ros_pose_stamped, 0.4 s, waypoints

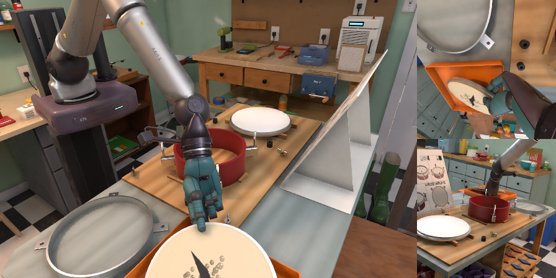R 702 -42 80, 80 -56 -22, -18 13 -97, 0, tips 12 44 120, 19 58 124, 3 56 123, -10 43 56, -22 42 51. Base. Camera 977 -258 469, -64 58 -50, 69 72 -5
pose: {position: {x: 0.7019, y: -0.0422, z: 0.0805}, orientation: {x: -0.363, y: 0.693, z: -0.552, w: 0.289}}
gripper: {position: 0.0000}
thumb: {thumb_x: 0.0123, thumb_y: 0.0441, thumb_z: 0.1202}
index: {index_x: 0.0185, index_y: 0.0579, index_z: 0.1242}
middle: {middle_x: 0.0029, middle_y: 0.0563, middle_z: 0.1230}
ring: {ring_x: -0.0100, ring_y: 0.0433, ring_z: 0.0556}
little: {little_x: -0.0218, little_y: 0.0417, little_z: 0.0506}
base: {forward: 0.0000, left: 0.0000, turn_left: 0.000}

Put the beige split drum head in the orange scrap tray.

pose: {position: {x: 0.7000, y: -0.0587, z: 0.0696}, orientation: {x: -0.402, y: 0.771, z: -0.438, w: 0.228}}
gripper: {position: 0.0033}
thumb: {thumb_x: 0.0117, thumb_y: 0.0410, thumb_z: 0.1201}
index: {index_x: 0.0180, index_y: 0.0609, index_z: 0.1242}
middle: {middle_x: 0.0046, middle_y: 0.0606, middle_z: 0.1238}
ring: {ring_x: -0.0101, ring_y: 0.0435, ring_z: 0.0555}
little: {little_x: -0.0209, little_y: 0.0405, little_z: 0.0518}
base: {forward: -0.0002, left: 0.0002, turn_left: 0.000}
